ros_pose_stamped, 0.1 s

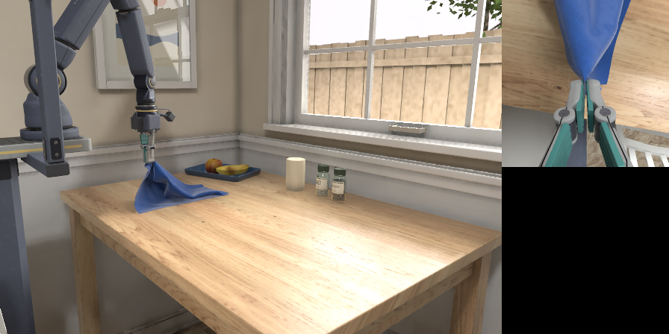R 392 48 151, 0 1 -100, 26 -96 -1, 2. Camera -161 -1115 381, 62 76 -20, 77 -63 0
pose: {position: {x: 0.3916, y: 0.0477, z: 0.1515}, orientation: {x: -0.991, y: -0.133, z: 0.000, w: 0.003}}
gripper: {position: 0.0016}

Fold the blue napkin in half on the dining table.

pose: {position: {x: 0.3878, y: 0.0258, z: 0.1485}, orientation: {x: -0.995, y: -0.104, z: 0.000, w: 0.003}}
gripper: {position: 0.0000}
